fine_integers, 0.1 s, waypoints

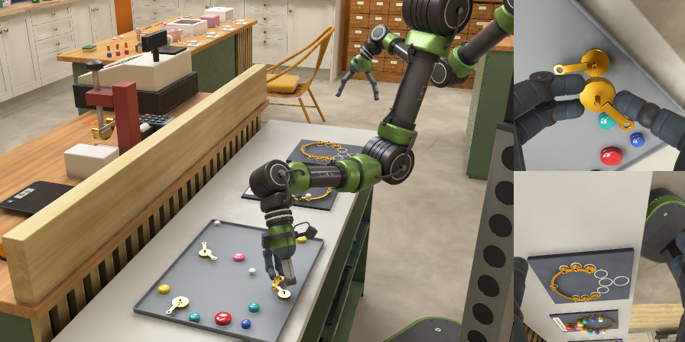R 700 -229 993, -14 22 -97, -84 -54 0, 126, tips 0 -75 146, 12 74 147, -12 74 147. L 73 695 870, 0 0 -100, -94 35 0, 22, tips 0 20 129, 12 -19 131, -12 -19 130. Base. Camera -712 1380 1608, 72 -57 -41, -62 -79 0
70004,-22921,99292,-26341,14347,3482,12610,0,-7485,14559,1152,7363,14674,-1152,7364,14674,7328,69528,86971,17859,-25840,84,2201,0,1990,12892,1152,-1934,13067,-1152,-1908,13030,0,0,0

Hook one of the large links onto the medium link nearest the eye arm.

70004,-22999,99273,-26324,14335,3496,12610,0,-7483,14560,1152,7360,14675,-1151,7360,14675,9165,66867,87450,16727,-26577,114,763,0,1646,12756,1152,-1708,13027,-1152,-1718,13025,11,-8,-4
